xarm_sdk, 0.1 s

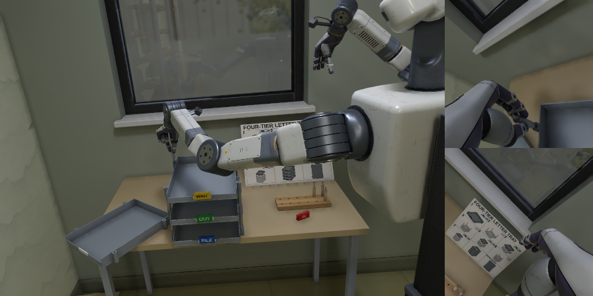R 608 -47 553, 0 0 -100, 100 0 0, 96, tips 15 -12 123, 21 106 124, 4 106 125, -13 107 122, -28 104 102. L 731 544 275, 6 3 -100, -95 -31 -7, 4, tips 15 -37 124, 24 -55 125, 6 -56 125, -10 -42 56, -22 -42 51. Base. Camera -579 564 761, 92 -16 -36, -20 -98 -8
right.set_servo_cartesian([608.2, -46.8, 553.3, -180.0, 0.0, 90.0])
right.set_gripper_position(850)
right.move_thumb(15.0, -12.0, 123.1)
right.move_index(21.1, 105.6, 124.2)
right.move_middle(4.0, 106.2, 125.3)
right.move_ring(-12.5, 106.7, 121.6)
right.move_little(-28.1, 104.4, 102.2)
left.set_servo_cartesian([731.0, 544.5, 275.0, -176.0, 0.7, -71.7])
left.set_gripper_position(31)
left.move_thumb(14.6, -36.7, 124.1)
left.move_index(23.5, -54.8, 124.9)
left.move_middle(5.5, -55.7, 125.0)
left.move_ring(-9.8, -42.4, 55.8)
left.move_little(-22.1, -41.9, 51.0)
base.move(0.0, 0.0, 0.0)

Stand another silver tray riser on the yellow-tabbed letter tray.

right.set_servo_cartesian([608.4, -47.0, 553.1, -180.0, 0.0, 90.0])
left.set_servo_cartesian([731.0, 544.4, 273.0, -175.9, 0.6, -71.7])
left.set_gripper_position(0)
left.move_thumb(14.2, -48.7, 120.2)
left.move_index(22.9, -49.6, 123.2)
left.move_middle(5.4, -47.8, 120.8)
left.move_ring(-9.9, -42.6, 55.6)
left.move_little(-21.8, -41.9, 51.0)
base.move(0.0, 0.1, 0.0)
